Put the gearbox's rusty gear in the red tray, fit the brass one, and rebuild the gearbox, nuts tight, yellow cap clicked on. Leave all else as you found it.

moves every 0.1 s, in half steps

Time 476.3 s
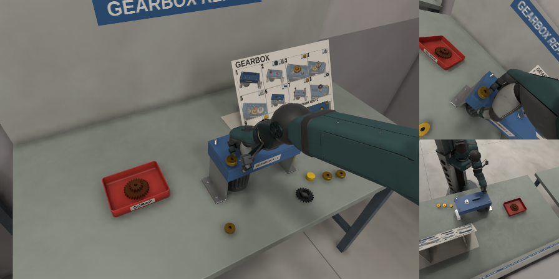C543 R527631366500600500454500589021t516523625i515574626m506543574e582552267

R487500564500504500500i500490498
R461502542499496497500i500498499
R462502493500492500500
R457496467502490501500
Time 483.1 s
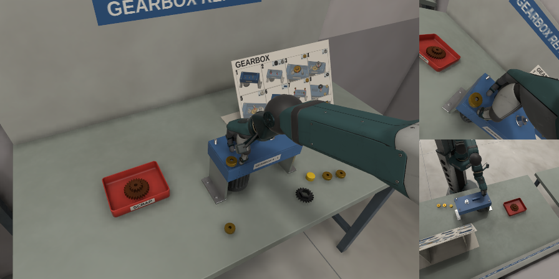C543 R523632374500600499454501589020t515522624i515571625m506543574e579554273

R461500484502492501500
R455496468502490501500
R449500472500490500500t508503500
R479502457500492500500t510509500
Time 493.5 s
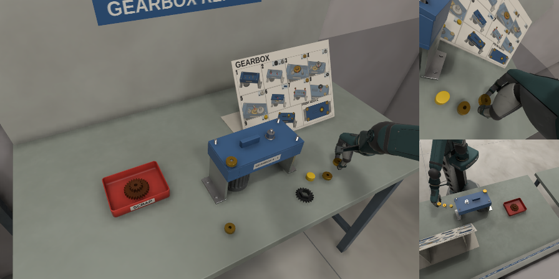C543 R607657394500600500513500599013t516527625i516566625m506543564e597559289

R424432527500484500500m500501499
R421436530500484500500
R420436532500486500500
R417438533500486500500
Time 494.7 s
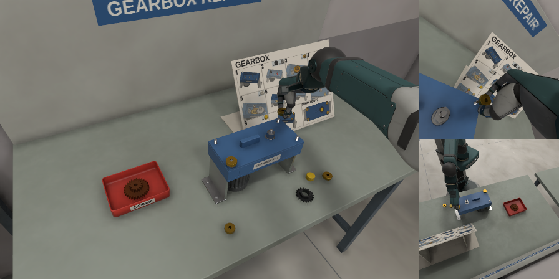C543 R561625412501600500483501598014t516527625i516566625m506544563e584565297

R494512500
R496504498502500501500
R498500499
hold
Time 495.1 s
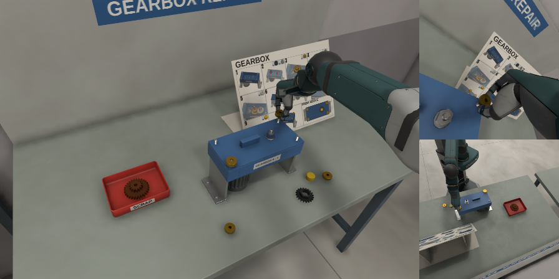C543 R560627412500600500483500598014t515527625i516566625m506544563e584565297

hold
R502502501
R503506499
R501506498
R500506500
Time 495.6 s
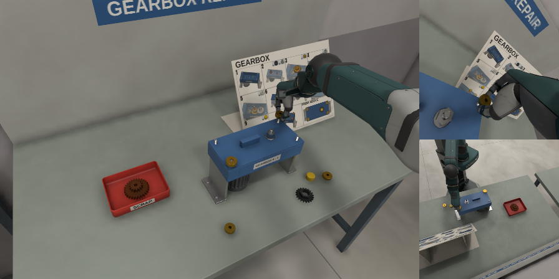C543 R560628412500600501483499598014t515527625i516566625m506544563e584565297

hold
R499504502
R498502499
R499502497
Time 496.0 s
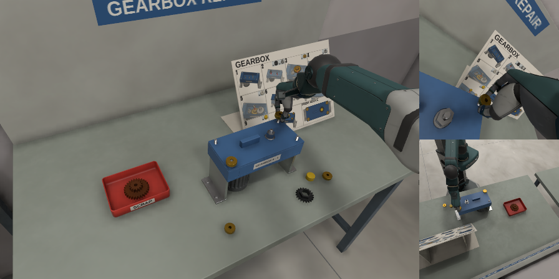C543 R560629412500600500483500598014t515527625i516566625m506544563e584565298

R502502496
R503500499
R502500501
R499504502
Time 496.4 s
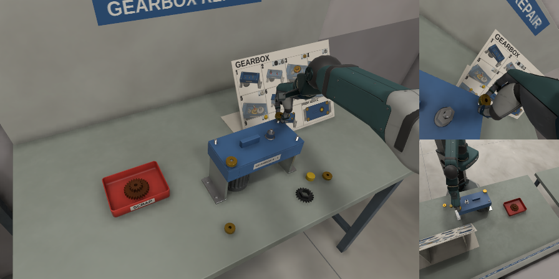C543 R560629412500600500483500598014t515527625i516566625m506544563e584565297

R499508502
R500510500
R500508500
hold
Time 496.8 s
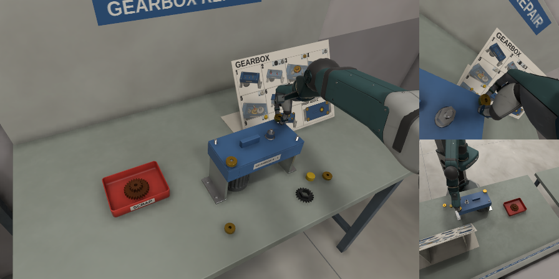C543 R560631412500600500483500598014t516527625i516566625m506544563e584565298

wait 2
Rt501505499i500496499
Rt500501500i500499500
Rt500498500i500502500
Rt500496500i500504500
Ri500504500
Rt500497500i500502500m500500501
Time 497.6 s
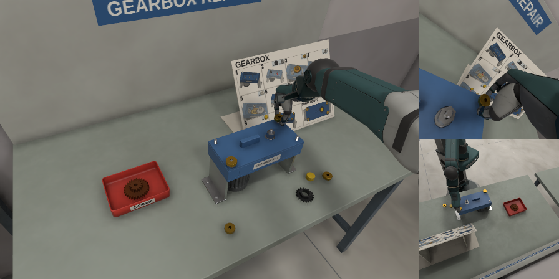C543 R560631412500600500483500598020t516523625i515570625m506544563e584565298

Rt500499500i500501500m500499505
Rm500498507
R493502497m500499507
R474502494500496500500m500500506
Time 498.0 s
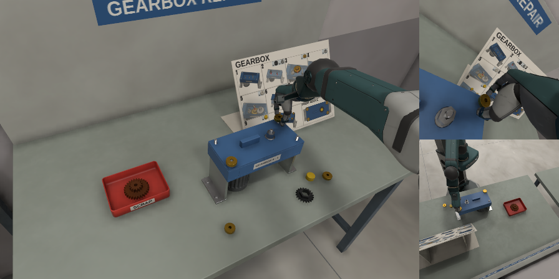C543 R559631412500600500483500598020t516522625i515571625m506543570e583565298

R466500482500494500500m500501504
R476500464500494500500
R499498467500498500500
R526498495500504500500
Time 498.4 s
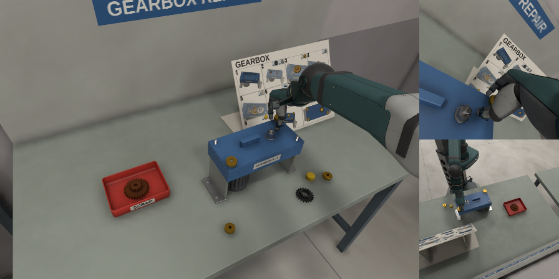C543 R555631406500600501479499598021t516522625i516571625m506543574e583562294

R545500516498508499500
R560502512498510499500
R558500517499510502500
R525498549i499490499
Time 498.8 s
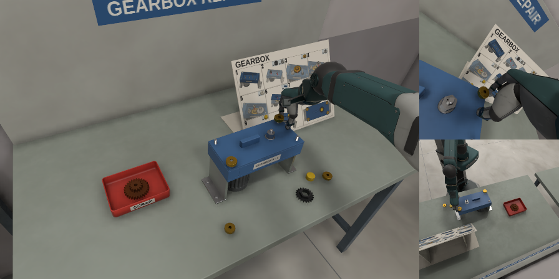C543 R565631409500600500485500599022t516522625i515574626m506544574e585563295

R487500562500500500500i499496499
R466504525498494499500i500499500
R455498488500492500500i500501500
R444498490502492501500t504503499
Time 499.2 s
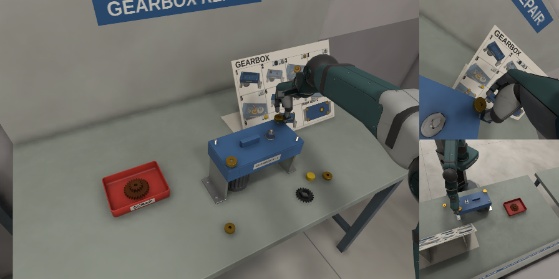C543 R561631416500600499483501599023t509519625i515571625m506544574e583568301

R450502484502492501500t508507499
R479502450t508512499
R514498439500500500500t503506499
R539496475500506500500t500501500
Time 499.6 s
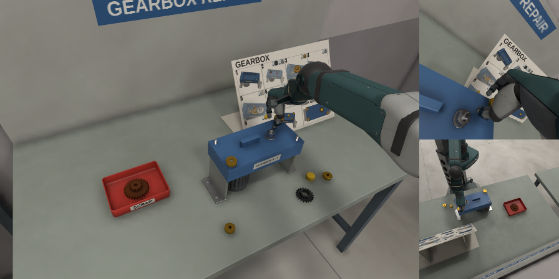C543 R555631407500600500479500598019t517524624i515571625m506544574e582563294

R550502510500510500500t498499500
R560502512498510499500t498498501
R558500517498510499500i498494500
R524502551i499490499
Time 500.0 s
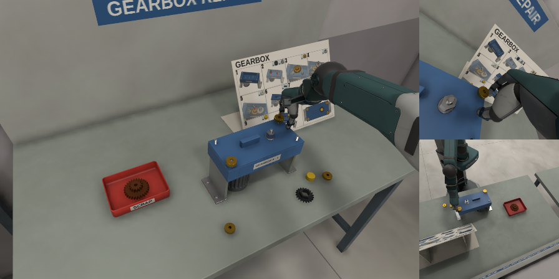C543 R564631409500600500484500599023t515523624i515577626m506544574e585563295

R486504561500500500500i500496500
R464504524500494500500i500499500
R453496489502492501500i500501500
R442498489502490501500t505502500
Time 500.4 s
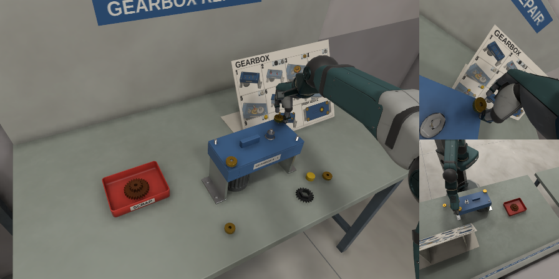C543 R560632416500600500483500598025t507517624i515571626m506544574e583568301

R449500483500492500500t510506500
R480500449t510513499
R515498437t504507499
R537496474500506500500t500501500
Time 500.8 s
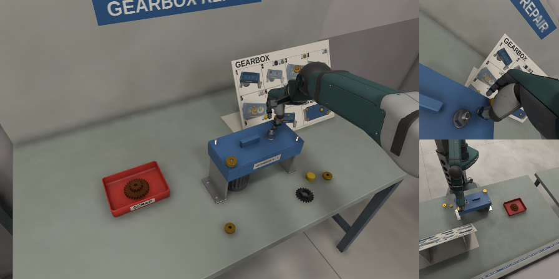C543 R555631407500600501479499598019t517524624i515571625m506544574e582563294

R547502513498510499500t498498500
R560502512498510499500
R560500516500510500500
R527500550i499491499
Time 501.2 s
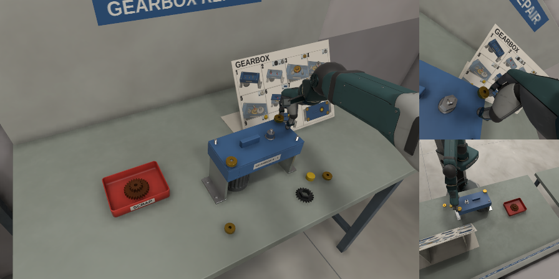C543 R565631409500600500485500599022t515522624i515574626m506544574e585563295

R487502562500500500500i500496499
R464504524498494499500i501499500
R453496487500492500500
R444498490502490501500
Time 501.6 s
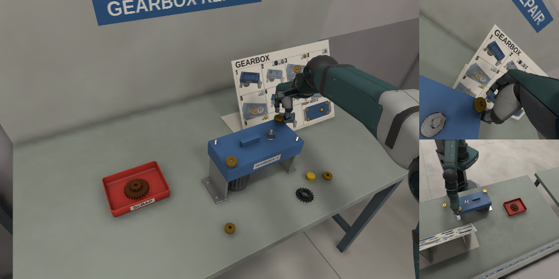C543 R560632415500600499483501598025t508517624i516571625m506544574e583568301

R450500484502492501500t509506500
R480502449t509512500
R515500437t503507500i499500500
R536496476500506500500t499501500
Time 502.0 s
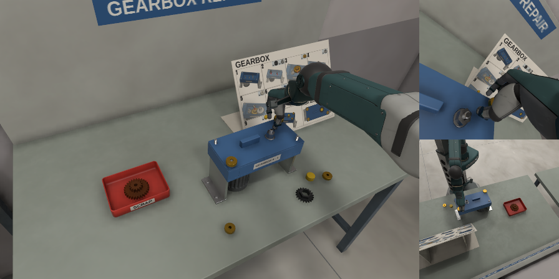C543 R554632408500600500479500598019t517523624i516571625m506544574e583563294

R547502511498508499500
R562502513498510499500
R560500516500510500500t499499500
R525498549500506500500i500490499
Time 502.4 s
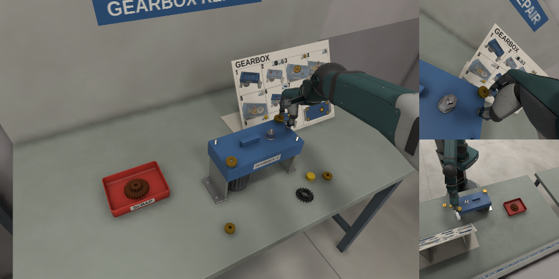C543 R565631409500600501485499599021t515523624i515574626m506544574e585563295

R487502562498500499500i500496499
R464504524498494499500i500499500
R451498488502492501500i500501500
R442498489502492501500t505501500
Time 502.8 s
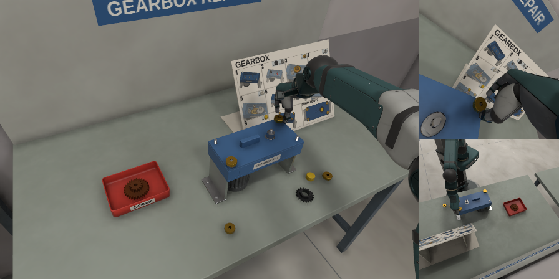C543 R561632416500600499483501599022t508520624i515571625m506544574e583568301

R449500483500492500500t510505500
R479502450t509511499
R516500440502500501500t503505500
R539496475502506501500t499501500
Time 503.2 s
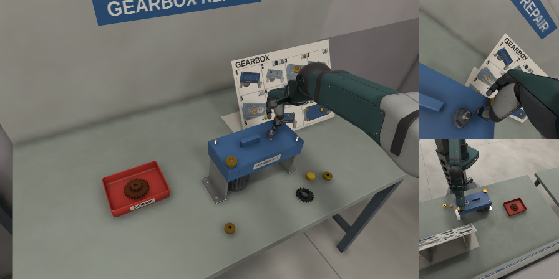C543 R554632408500600500479500598020t517523624i515571625m506544574e582563294

R547502511498510499500
R560502512498510499500t498499500
R560500518498510499500i498494500
R524500551i499490499
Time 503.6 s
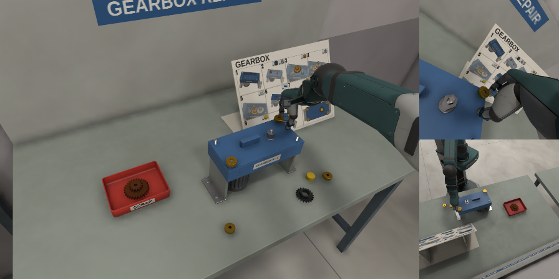C543 R565632409500600500485500599021t515523624i515574626m506544574e585563295

R487502562500500500500i500496500
R464504524500494500500i500499500
R453496487502492501500i500501500
R444498490502490501500t505502500
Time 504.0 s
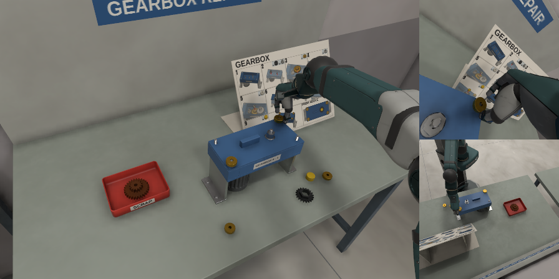C543 R560632415500600500483500598025t507517624i515571625m506544574e583568301

R447500502500492500500t510506500
R470500505t510512500
Rt504509499
R501498498t499502500
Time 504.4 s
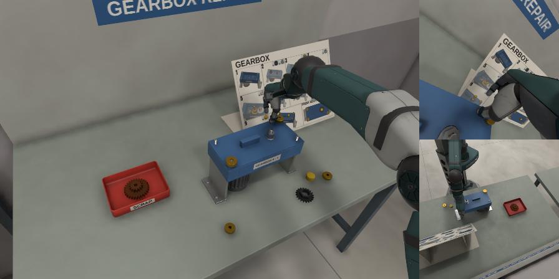C543 R553632416500600500479500598019t518524624i515571625m506544574e581569302

R500500500t498499500
R503500482t498498500
R510500444
R522498436500502500500
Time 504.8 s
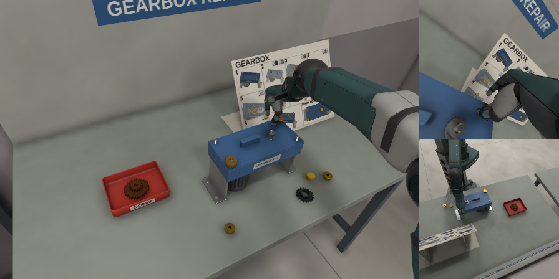C543 R553632413500600500479500598020t516523624i515571625m506544574e582565297

R536498476500506500500
R547502511498508499500
R562502513498510499500
R560500518500510500500i498493499
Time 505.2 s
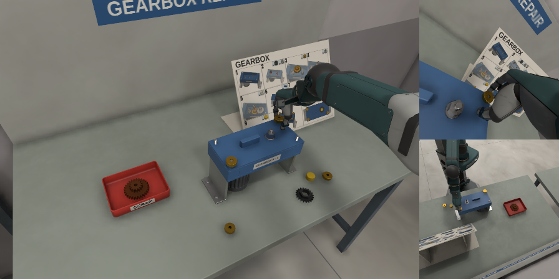C543 R562632409500600500484500599024t516522624i515580626m506544574e585563294

R524500551i500489499
R485502563498500499500i500496499
R463504526498494499500i501500500
R453496489502492501500i500501500
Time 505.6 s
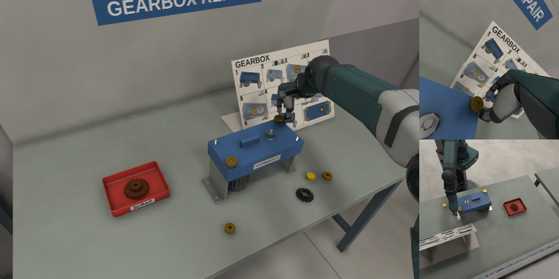C543 R562632417500600499484501599022t510520624i515570625m506544574e584569302

R444498490502492501500
R450500484500492500500t510507500
R479500450t509512500
R515498437502500501500t503506500
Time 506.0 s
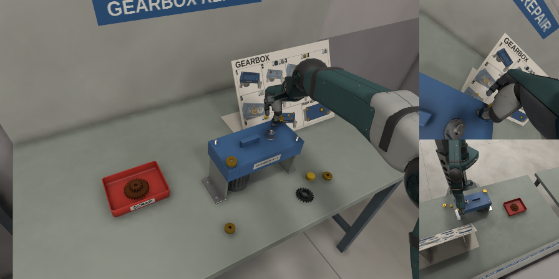C543 R553632411500600499479501598020t517522624i515571625m506544574e582565298

R539496475502506501500t499501500
R547502511498510499500t498499500
R560504512498510499500
R560500516498510499500t499499500i498496500
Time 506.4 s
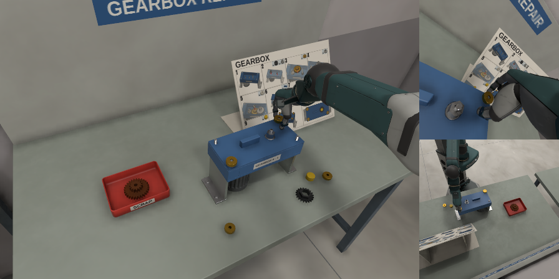C543 R559632409500600500483500598022t516523624i516578626m506544574e584563294

R527500550i499490500
R488502564500500500500i500496500
R463504526500494500500i500499500
R452496486502492501500
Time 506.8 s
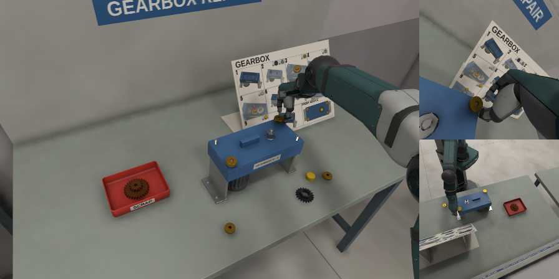C543 R562632417500600499484501599021t510521624i515571626m506544574e584569302

R443498487502490501500
R449500483500492500500t510505500
R479500450t510511500
R515498437t504506500
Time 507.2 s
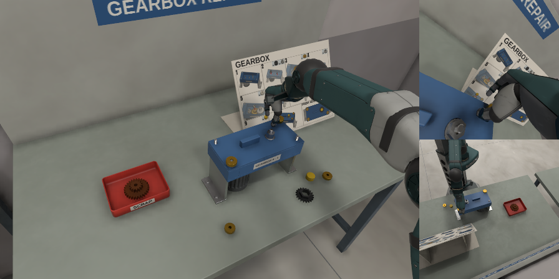C543 R553632411500600500479500598021t516522624i515571626m506544574e582565297

R537496474500506500500t499501500
R547504511500510500500
R562504513498510499500
R562500517498510499500
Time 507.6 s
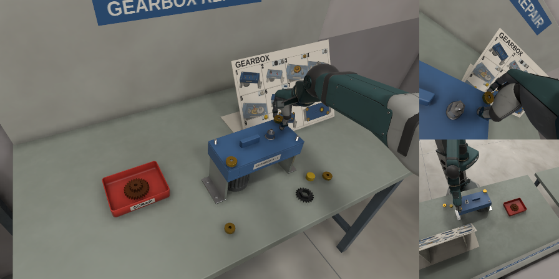C543 R561632408500600500483500599024t516523624i515580626m506544574e584563294

R527500550i499490499
R488502560500500500500i500496499
R464506524500494500500i500499500
R453498489502492501500
